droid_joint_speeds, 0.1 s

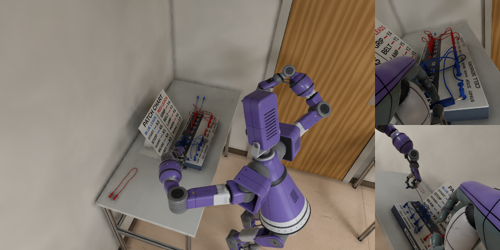R joints 98 112 -38 105 147 -85 -41, 290 -380 419, 16 22 -96, 58 77 27, 10, tips 17 29 107, 18 65 107, 6 43 75, -10 41 66. L joints 114 53 -99 99 119 -41 -17, 500 91 146, -20 -29 -94, -60 79 -11, 1, tips 18 -34 107, 18 -56 109, 7 -45 64, -10 -42 57. Torso joints 441. Base. Camera -159 900 1466, 44 -56 -70, -79 -61 -1

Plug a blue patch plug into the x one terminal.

[0.00, 0.00, 0.01, 0.00, 0.00, 0.00, 0.00, 0.89, 0.000, 0.000, 0.000, 0.000, 0.000, 0.000, 0.000, 0.000, 0.000, 0.000, 0.000, 0.000, -0.11, -0.07, 0.47, 0.02, -0.06, 0.04, -1.03, 1.00, -0.010, 0.010, 0.010, -0.010, -0.010, 0.010, 0.000, 0.000, 0.000, 0.000, -0.010, -0.001, -0.002, 0.000, 0.000, 0.00]
